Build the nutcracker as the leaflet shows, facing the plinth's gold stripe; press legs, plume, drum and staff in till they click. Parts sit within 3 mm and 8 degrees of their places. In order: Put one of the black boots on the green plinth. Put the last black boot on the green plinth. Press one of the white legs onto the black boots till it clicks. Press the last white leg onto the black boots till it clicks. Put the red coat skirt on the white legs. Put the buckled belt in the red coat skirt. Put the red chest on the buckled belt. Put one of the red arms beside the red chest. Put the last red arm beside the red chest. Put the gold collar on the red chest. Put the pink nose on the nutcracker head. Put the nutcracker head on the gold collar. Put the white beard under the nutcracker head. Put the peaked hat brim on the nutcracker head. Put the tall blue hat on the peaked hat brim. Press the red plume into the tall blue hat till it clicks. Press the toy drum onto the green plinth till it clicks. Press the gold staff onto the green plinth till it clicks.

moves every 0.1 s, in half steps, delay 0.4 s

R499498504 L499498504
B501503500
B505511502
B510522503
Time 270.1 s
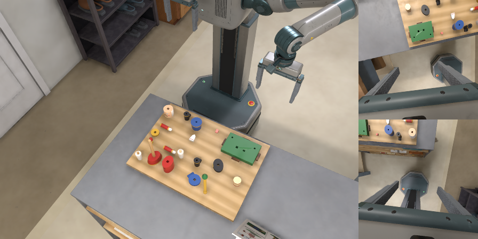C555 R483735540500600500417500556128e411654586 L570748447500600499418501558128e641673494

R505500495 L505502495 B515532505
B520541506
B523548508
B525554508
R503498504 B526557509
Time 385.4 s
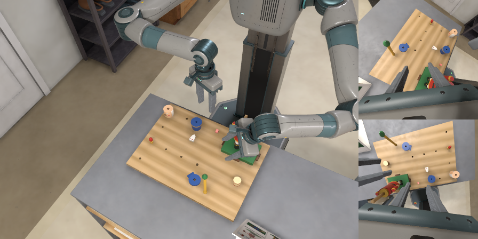C555 R503751439502600495436505577053e437690493 L518772402460589520497477597066e629732408

R402486603500492500500e444490646 L404524593459580498500
R402488601500492500500e452490655 L413528597459582498500
R403492601498492498500e466494656 L428538605461584496500
R403488599498492498500 L439536610461588496500
R405488599498492500500 L448540615462590491500
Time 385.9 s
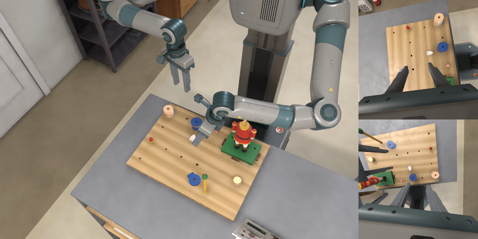C555 R479748462504600493431508572053e418689524 L493777420468594510555510583066e601730408

R403486599498490500500 L448540617462592489500
R401484599498490500500 L448540615464592487500
R400484601498488498500 L448540617468592486500
R407482598494486499500 L450538612469588484500
R420480592490480499500 L455536606473582484500
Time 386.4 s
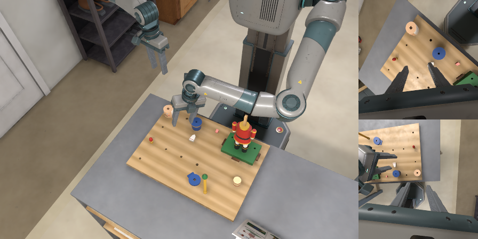C555 R456746485506599491426511567053e410687561 L477787445477597499595523522066e575726416

R440478575488476500500 L462528586478568485500
R461478554490478499500 L475520562484548488500
R480484531494486499500 L487512536491528493500
R494492513498492500500 L496504515498514498500
R500496502
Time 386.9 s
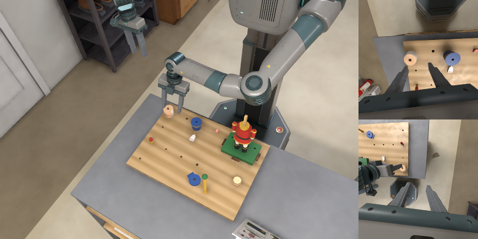C555 R434742508509599486419515557053e415684598 L465796470485598488587507451066e549722433

hold
hold
hold
hold
R504498501
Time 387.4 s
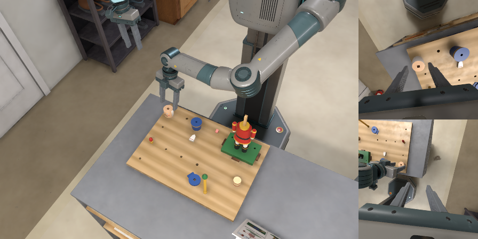C555 R430740513511598483414518548053e419682609 L462798476487598485577501436066e541720441

R508498499 L506498499
hold
hold
hold
hold
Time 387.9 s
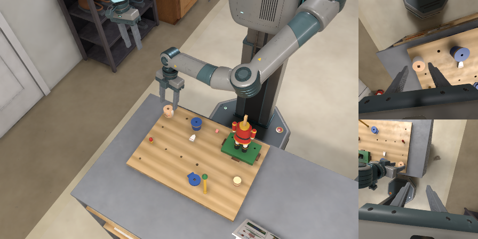C555 R430740513511598483414518548053e420682609 L462798477486598485577501436066e541720441

L502508500
L499520496498500500500
L497534494
L495540495
L495540497
L497534496
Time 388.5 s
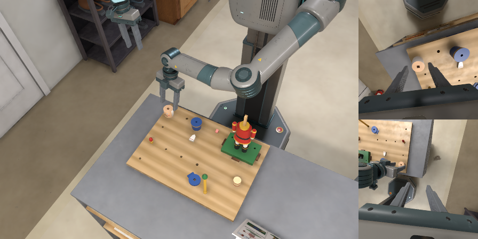C555 R431740513511598483414518548053e419682609 L462799476487598485577501436066e541720441

L500526498
L502516498
L502508500
L502502500
hold
